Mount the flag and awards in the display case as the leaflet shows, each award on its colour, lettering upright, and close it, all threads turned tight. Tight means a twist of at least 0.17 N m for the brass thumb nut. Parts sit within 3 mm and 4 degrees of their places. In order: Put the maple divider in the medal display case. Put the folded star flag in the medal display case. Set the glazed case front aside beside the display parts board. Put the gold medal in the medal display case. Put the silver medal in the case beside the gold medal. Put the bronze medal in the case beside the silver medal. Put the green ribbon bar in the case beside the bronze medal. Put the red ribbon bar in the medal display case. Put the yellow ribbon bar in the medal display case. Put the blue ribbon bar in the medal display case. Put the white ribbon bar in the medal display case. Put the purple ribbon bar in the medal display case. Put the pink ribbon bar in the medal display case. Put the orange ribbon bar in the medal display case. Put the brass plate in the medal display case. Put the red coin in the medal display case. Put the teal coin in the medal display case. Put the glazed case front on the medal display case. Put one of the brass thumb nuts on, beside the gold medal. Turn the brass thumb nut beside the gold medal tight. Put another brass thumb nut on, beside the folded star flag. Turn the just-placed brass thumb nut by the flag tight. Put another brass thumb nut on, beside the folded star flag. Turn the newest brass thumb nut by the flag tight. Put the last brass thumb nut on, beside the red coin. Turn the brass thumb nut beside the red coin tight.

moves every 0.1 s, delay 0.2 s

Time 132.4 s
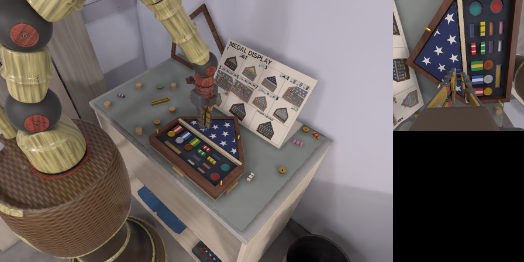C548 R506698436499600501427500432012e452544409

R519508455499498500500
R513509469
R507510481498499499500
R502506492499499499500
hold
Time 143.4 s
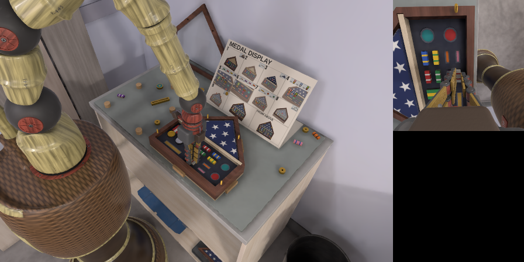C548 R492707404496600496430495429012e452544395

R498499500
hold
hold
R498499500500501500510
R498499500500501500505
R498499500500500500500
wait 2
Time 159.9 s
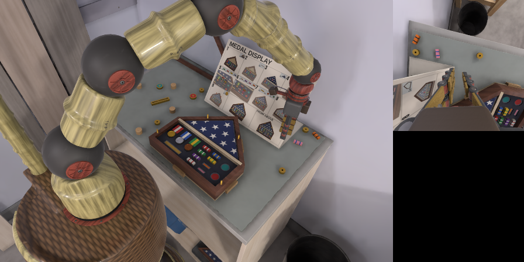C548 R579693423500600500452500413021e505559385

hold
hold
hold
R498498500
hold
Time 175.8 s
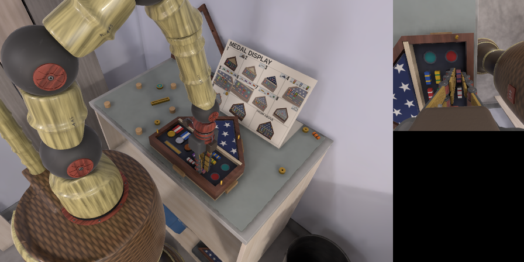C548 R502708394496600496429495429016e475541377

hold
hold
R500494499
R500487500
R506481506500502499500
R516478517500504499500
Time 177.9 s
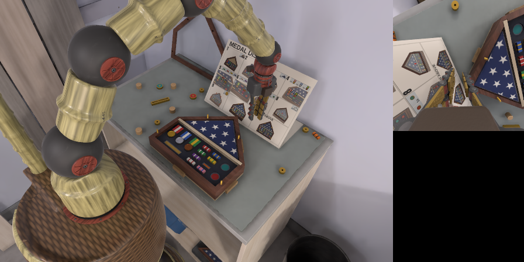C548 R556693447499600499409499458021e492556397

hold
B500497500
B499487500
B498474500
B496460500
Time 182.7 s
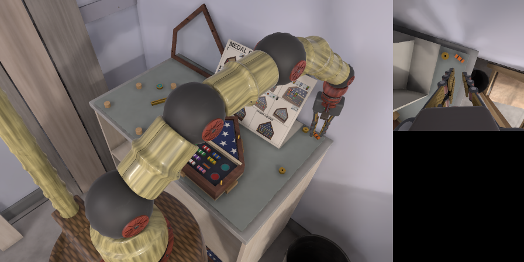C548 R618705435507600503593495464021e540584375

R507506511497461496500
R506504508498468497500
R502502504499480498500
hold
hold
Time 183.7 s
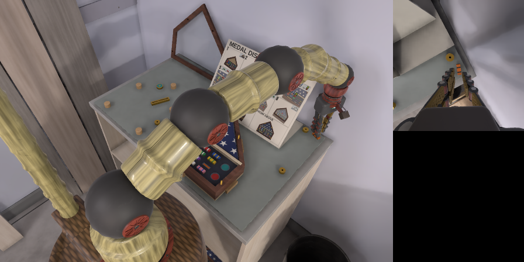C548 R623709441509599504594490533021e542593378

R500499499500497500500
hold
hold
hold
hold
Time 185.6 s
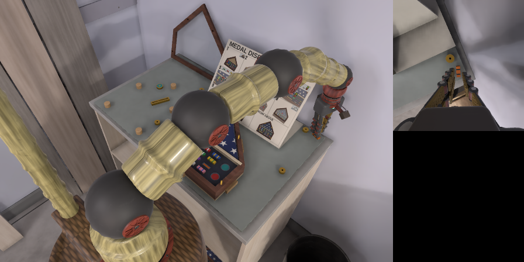C548 R623712443509599504591490540021e543597380

R498507498500500499487
hold
hold
hold
hold
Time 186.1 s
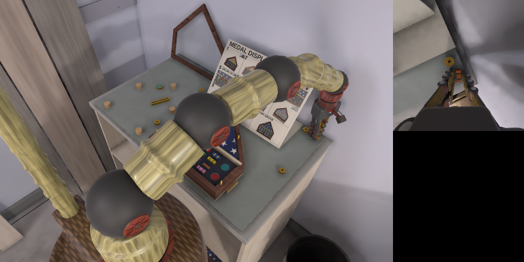C548 R623717443510599504591490540021e543601380

hold
hold
hold
R499497499
R497491497500500500495
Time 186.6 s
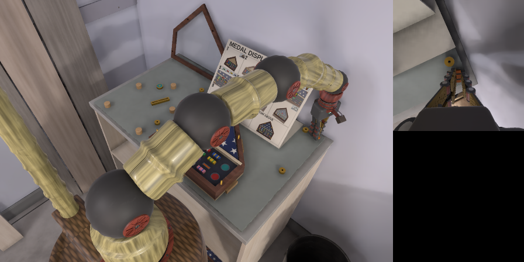C548 R623717443510599504591489540012e543601380

R494485492500499500500
R484481480500497501500
R471481468499495502500
R457482460499494502500
R447483459498494502500
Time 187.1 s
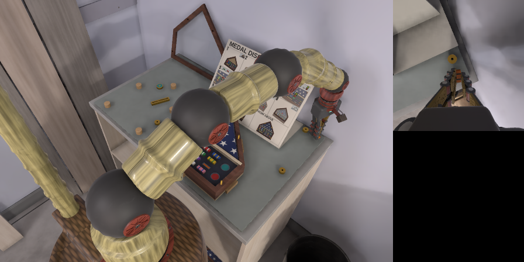C548 R620713440510599504590490541012e542593379

R439485462498494502500
R435486467498494502500
R432487472498494502500
R431489476498494503500
R429490479498495503500
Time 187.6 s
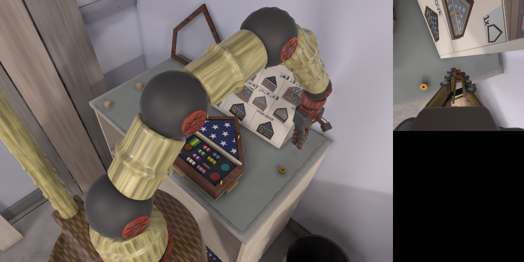C548 R597707423508600504586491550012e529566369

R429490480498495503500
R428490482498495502500
R428491484499495502500
R428493484499495502500
R428494484499494503500
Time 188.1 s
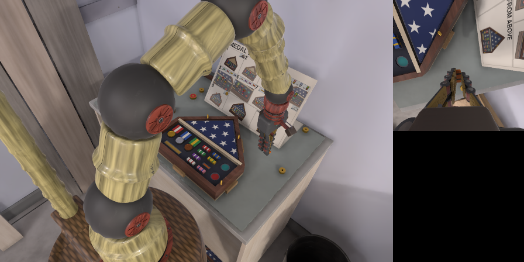C548 R559701411505600502581495558012e511549364

R429496484499494503500
R430498484499494503500
R437501484499495503500
R446504485499495503500
R463507489499496502500
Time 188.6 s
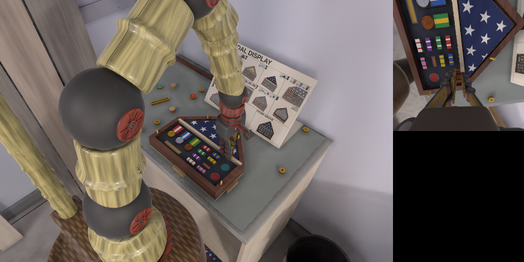C548 R523700404503600501575497566012e492540360

R477510492499497502500
R491507497
R497502499
hold
hold
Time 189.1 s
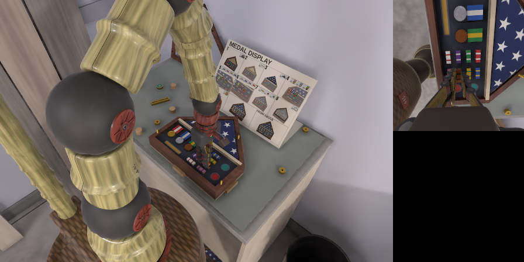C548 R505704399500600499571500570012e486540361

hold
hold
hold
R502499499
hold
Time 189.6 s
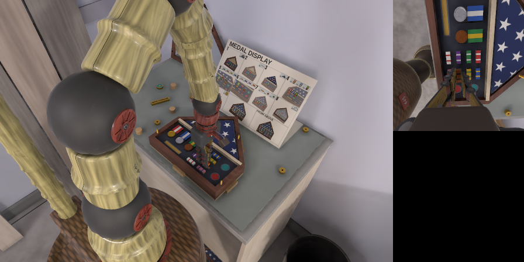C548 R505703399500600500571500570012e485539361

hold
hold
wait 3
R502501498
R503503497501499500500
R502505497
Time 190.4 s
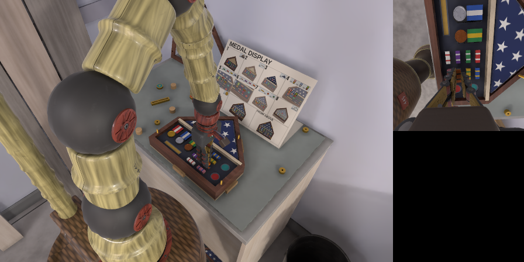C548 R506704399500600500571500570012e486540361

R500506498
R500506499
R500505499
R500503499
R500501498
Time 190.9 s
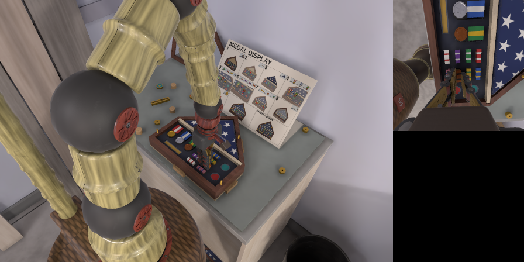C548 R506707399500600500571500571012e487542363

hold
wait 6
R500498498500500500510
R500498498500500500503
hold
hold
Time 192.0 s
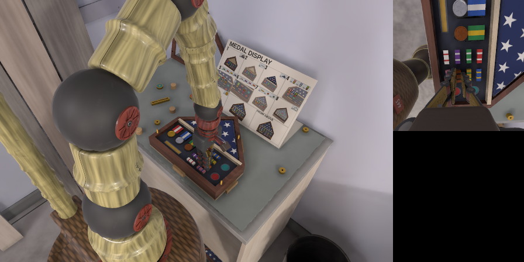C548 R506708399500600500570500571012e488542364

hold
R500499499
R499495499
R499487501
R494481510500495500500
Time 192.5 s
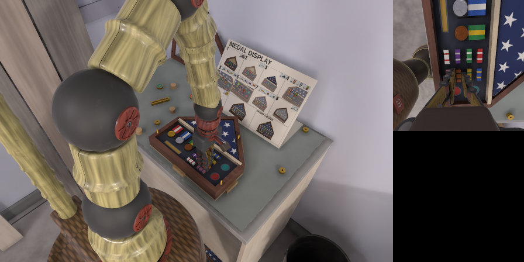C548 R506708399500600500570500571015e488542364

R484481525500488500500
R474485542500482500512
R467489554500479500500
R463493560500478500500
R462496562500479501500
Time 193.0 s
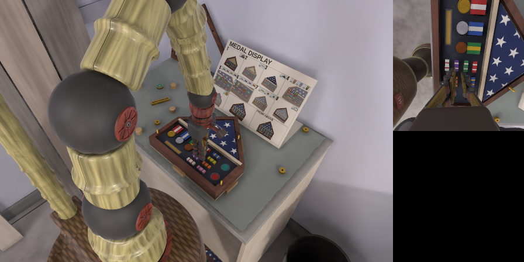C548 R501701408501600500560499580015e482539364

R462498561500480501500
R463499561501480501500
R462500561501480501500
R462501561501480501500
R462503561501480501500
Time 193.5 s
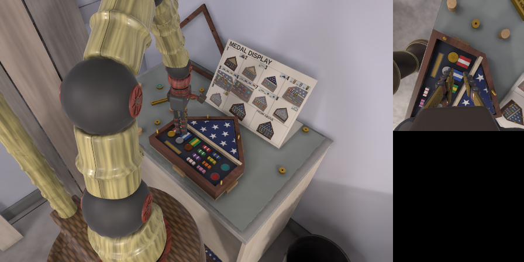C548 R484699437501600499531501595027e471546379

R463505561502480501500
R463506561502480501500
R463507561501479501500
R465509556501479500500
R469512549501480500500
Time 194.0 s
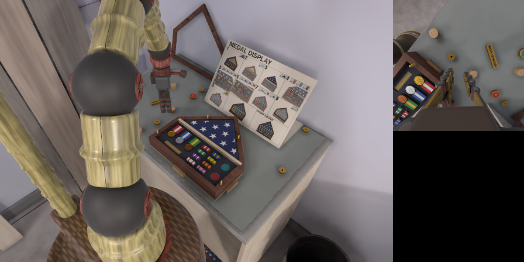C548 R464702471500600499493501600027e462559396

R477512537502484501500
R486512524502489501500
R494509512502494501500
R498504504
hold
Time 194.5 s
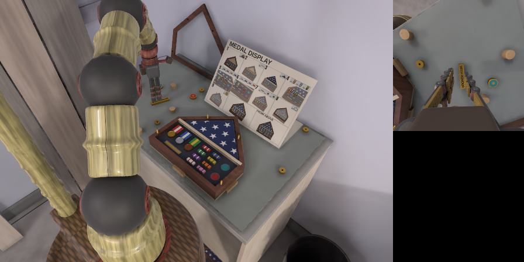C548 R450708495500600499463501593027e455577409

hold
hold
hold
hold
R501504499500499500500
R502510499
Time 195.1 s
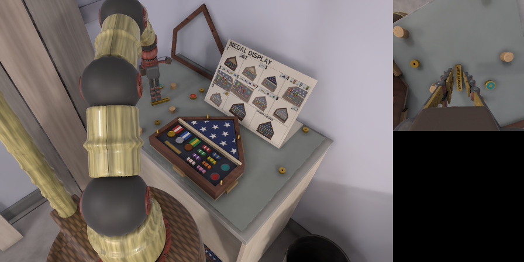C548 R449709496500600500461500592027e454579410

R502515499500499500500
R501514499
R500511498
R500506498501500500485
hold
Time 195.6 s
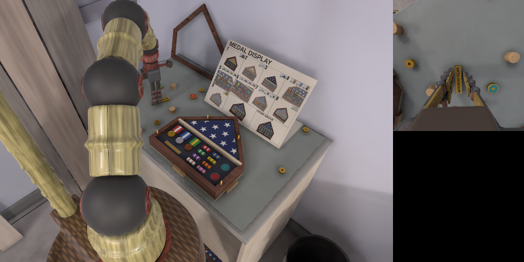C548 R450715496500600500460500592027e455583412

hold
R500498498
hold
hold
R500497498
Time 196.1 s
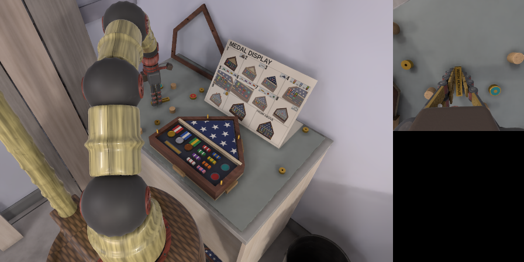C548 R450717496500600501460499592018e455584412

R501491498500500500493
R501481496500501500504
R504470486499508500500
R508463472499516501500
R514464455498524501500
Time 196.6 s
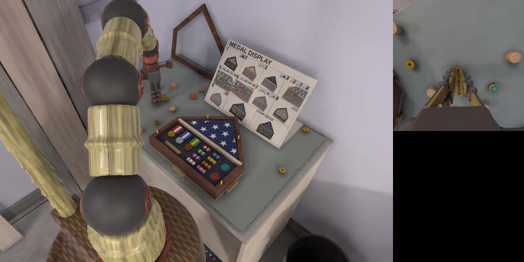C548 R450715496500600500461500592018e455581411

R518467443498528501500
R520474435497529501500
R520479433497529501500
R521485431496530501500
R521489431496530501500
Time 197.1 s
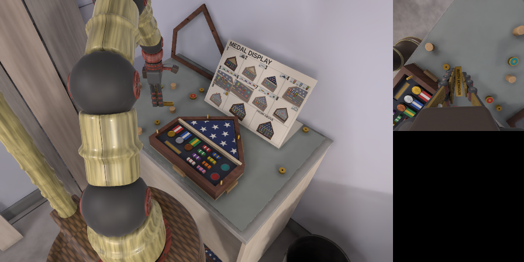C548 R458698470498600499504501600018e459559396

R522495430496530501500
R521500432496530500500
R518509439495529500500
R515515451496526500500
R509519468497518500500
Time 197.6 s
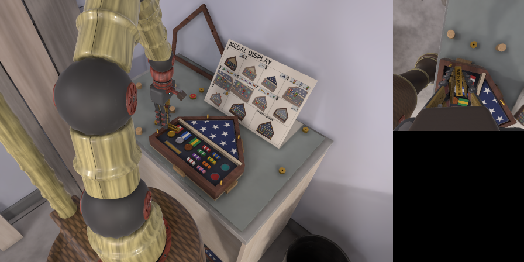C548 R468695436495600497553505584018e465543378

R505517484498510500500
R502510494
hold
R500498498
hold
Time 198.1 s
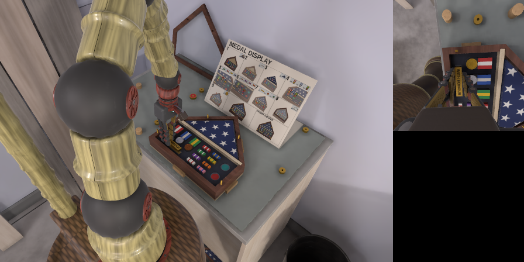C548 R471704425493600494571509570018e468545377

hold
hold
hold
hold
hold
hold
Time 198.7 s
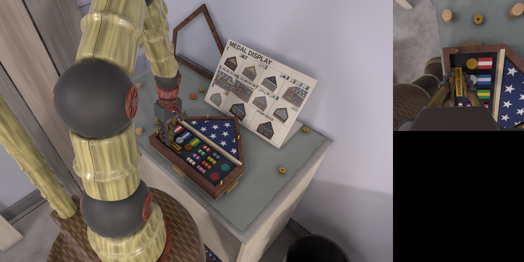C548 R471704425494600494571509570018e468545377

hold
R500500498500499500500
R501502498
R501505498500499500500
R500506499
R500506499
R500504499
R500502498
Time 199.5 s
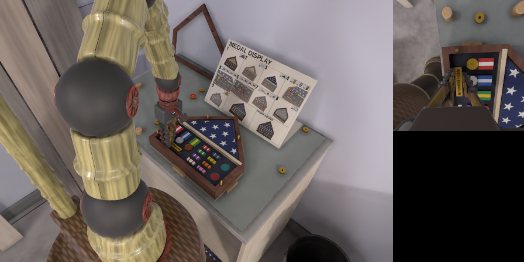C548 R471706425494600493570509571018e469546378

R500501498
R500500498
hold
hold
R500500498501500500510
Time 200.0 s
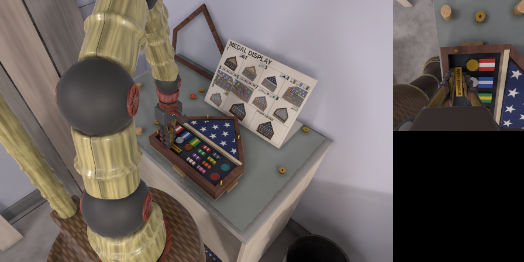C548 R471708425494600494570509571018e469547379

hold
hold
hold
R500500498500500500503
hold
R499496497
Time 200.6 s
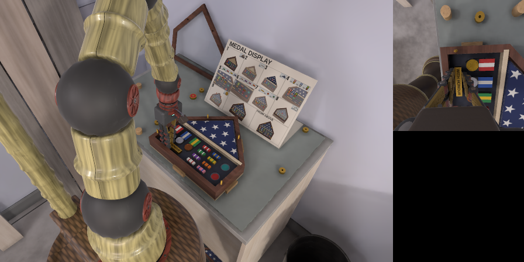C548 R471708425494600494570508571022e469547379

R499490498
R502483506500500500493
R507480521501500500500
R511482538501500499523
R515488552501500499500
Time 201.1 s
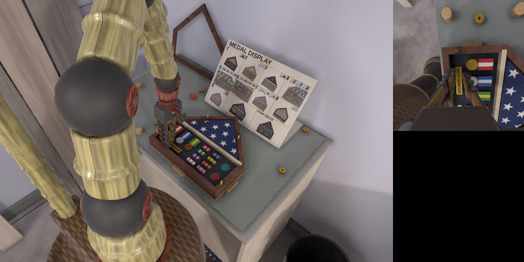C548 R471706425494600494570508571021e468546377

R516493560501500499500
R517496562502500499500
R517497562502501498500
R517499561
R517501562502500499500
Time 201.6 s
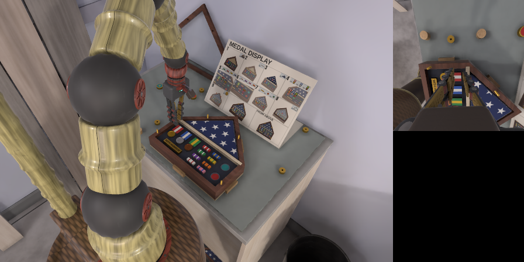C548 R478699452496600495570506571025e471551387

R517504562503500499500
R518506562503500498500
R517508560503501498500
R516509555
R513511547503500499500
